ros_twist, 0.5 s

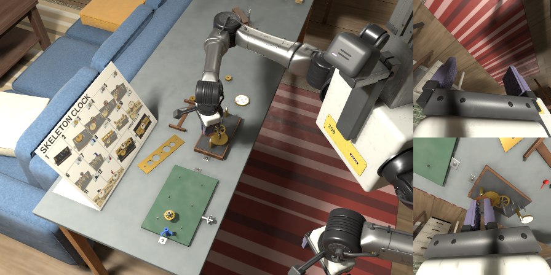R 439 -263 939, 1 1 -100, 1 -100 -1, 11. L 377 311 1086, 0 0 -100, 0 -100 0, 94. Base. Camera 731 486 1946, -22 -56 -80, -93 36 0

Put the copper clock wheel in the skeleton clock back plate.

right_twist: {linear: {x: -0.107, y: -0.156, z: -0.038}, angular: {x: 0.01, y: -0.01, z: -0.11}}
right_gripper: {position: 0.004}
left_twist: {linear: {x: 0.000, y: 0.000, z: 0.000}, angular: {x: 0.00, y: 0.00, z: 0.00}}
left_gripper: {position: 0.094}
cmd_vel: {linear: {x: 0.000, y: 0.000}, angular: {z: 0.000}}
